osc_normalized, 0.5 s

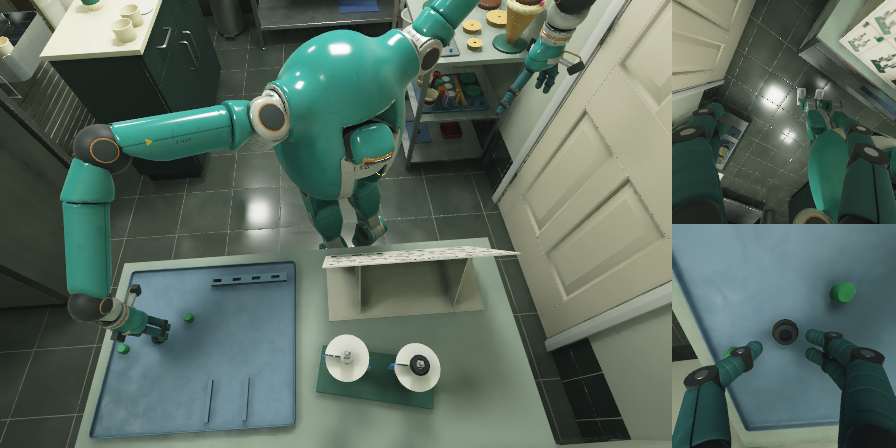R 178 -724 55, 0 0 -100, 57 82 0, 47, tips 0 -33 145, 12 31 146, -12 32 146. L 300 321 360, 0 0 -100, 0 -100 0, 126, tips 0 75 145, 12 -74 147, -12 -74 147. Base. Camera 636 -428 939, -44 26 -86, 56 83 -3

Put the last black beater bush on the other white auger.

[0.002, 0.004, -0.138, 0.000, 0.000, 0.000, 0.25, 0.000, 0.000, 0.000, 0.000, 0.000, 0.000, 0.000, 0.000, 0.000, 0.000, 0.000, 0.000, 0.000, 0.000, 0.000, -1.00, 0.000, 0.000, 0.000, 0.000, 0.000, 0.000, 0.000, 0.000, 0.000, 0.000, 0.000, 0.000]
